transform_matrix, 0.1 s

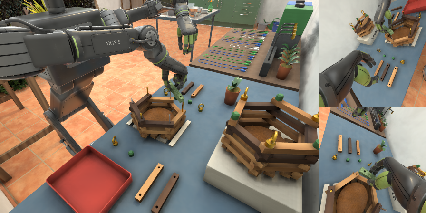R 489 91 146, -1 -1 -100, 54 84 -1, 13, tips 16 33 125, 24 61 126, 7 61 126, -10 43 56, -22 42 51. L 405 328 202, -1 -1 -100, -82 57 0, 34, tips 15 -22 124, 24 -71 125, 7 -71 125, -10 -40 66, -21 -39 60. Base. Camera 758 -379 482, -45 64 -62, 83 56 -3
right matrix: -0.839 0.545 -0.006 0.489 0.545 0.839 -0.011 0.091 -0.001 -0.012 -1.000 0.146; gripper: 0.013; thumb: 0.016 0.033 0.125; index: 0.024 0.061 0.126; middle: 0.007 0.061 0.126; ring: -0.010 0.043 0.056; little: -0.022 0.042 0.051
left matrix: -0.566 -0.824 -0.005 0.405 -0.824 0.566 -0.014 0.328 0.014 -0.003 -1.000 0.202; gripper: 0.034; thumb: 0.015 -0.022 0.124; index: 0.024 -0.071 0.125; middle: 0.007 -0.071 0.125; ring: -0.010 -0.040 0.066; little: -0.021 -0.039 0.060
base: 0.000 0.000 0.000

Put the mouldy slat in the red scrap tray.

right matrix: -0.710 0.705 0.000 0.483 0.705 0.710 -0.010 0.052 -0.007 -0.007 -1.000 0.146; gripper: 0.000; thumb: 0.016 0.044 0.121; index: 0.023 0.057 0.124; middle: 0.006 0.054 0.123; ring: -0.010 0.042 0.056; little: -0.021 0.041 0.052
left matrix: -0.566 -0.824 -0.005 0.404 -0.824 0.566 -0.013 0.327 0.014 -0.003 -1.000 0.202; gripper: 0.035; thumb: 0.015 -0.021 0.124; index: 0.024 -0.072 0.125; middle: 0.007 -0.072 0.125; ring: -0.010 -0.040 0.065; little: -0.022 -0.039 0.059
